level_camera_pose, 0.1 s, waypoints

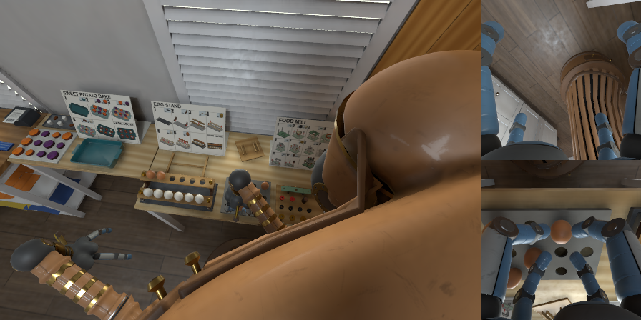R -3 904 278, 0 100 0, -61 0 79, 51, tips 0 -35 178, 35 0 179, 0 35 178, -35 -1 179. L -570 860 33, 0 100 0, -7 0 100, 195, tips 0 110 179, 110 0 179, 0 -110 179, -110 0 179. Base. Camera 991, 0 86 50, 100 0 0
R499726319500600500439500579051t500500500i500500500m500500500r500500500 L357715258500600500493500600195t500500500i500500500m500500500r500500500 B500500500

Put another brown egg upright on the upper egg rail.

R499726319499600500439500579051t500501500
